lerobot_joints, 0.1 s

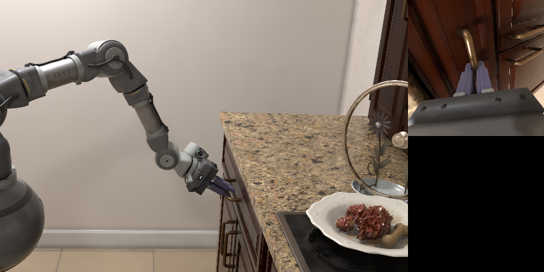R joints 7 72 -15 86 -142 33 87, 664 -291 52, 61 -61 -51, -36 36 -86, 11. Torso joints 119. Camera -623 -1204 785, 74 59 -33, 64 -77 6
{"j1.pos": 6.8, "j2.pos": 71.8, "j3.pos": -14.8, "j4.pos": 86.5, "j5.pos": -141.8, "j6.pos": 33.4, "j7.pos": 87.2, "grip.pos": 12, "t1.pos": 119.3}

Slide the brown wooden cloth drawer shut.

{"j1.pos": 7.1, "j2.pos": 72.0, "j3.pos": -14.8, "j4.pos": 85.6, "j5.pos": -141.7, "j6.pos": 33.0, "j7.pos": 87.2, "grip.pos": 0, "t1.pos": 119.3}
